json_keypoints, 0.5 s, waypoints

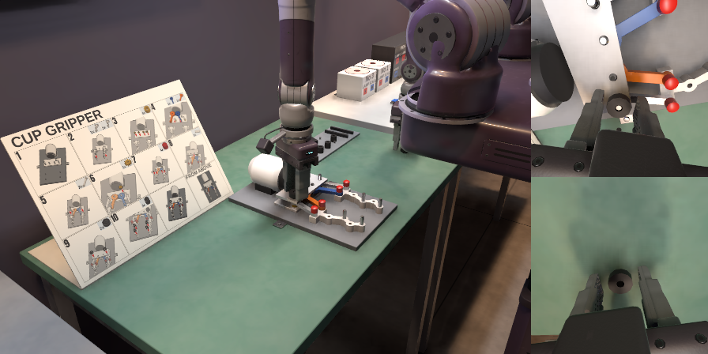R 297 -330 19, 0 0 -100, 99 17 0, 43. L 372 114 62, 0 0 -100, -92 39 1, 37. Base. Camera -127 858 571, 54 -69 -47, -79 -61 -2
{"right": {"points": [296.7, -330.3, 139.1, 265.6, -335.7, 19.1, 328.1, -325.3, 19.2]}, "left": {"points": [372.4, 113.1, 181.8, 345.8, 124.6, 62.0, 398.0, 102.7, 61.7]}, "base": [0.0, 0.0, 0.000]}

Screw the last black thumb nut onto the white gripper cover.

{"right": {"points": [296.4, -330.1, 139.5, 285.2, -332.4, 19.5, 308.2, -328.5, 19.5]}, "left": {"points": [372.3, 113.2, 181.8, 345.6, 124.6, 62.0, 397.9, 102.8, 61.7]}, "base": [0.1, -0.1, 0.000]}
